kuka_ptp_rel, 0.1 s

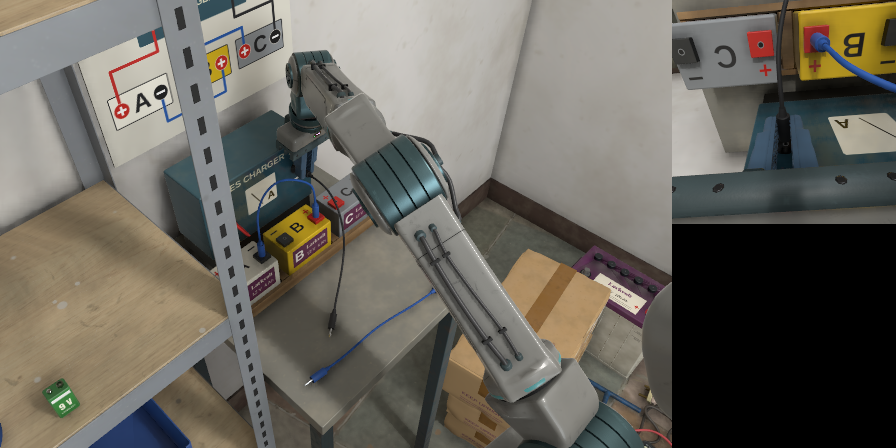R joints -8 51 -32 59 30 70 -31, 738 -70 146, 13 3 -99, -17 99 0, 12. Torso joints 455. Base. Camera -15 404 907, 56 -41 -72, -59 -81 -1

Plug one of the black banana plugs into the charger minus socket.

PTP_REL {A1 0.18, A2 0.41, A3 0.06, A4 -0.79, A5 0.03, A6 0.34, A7 0.21}
GRIP(0.0)
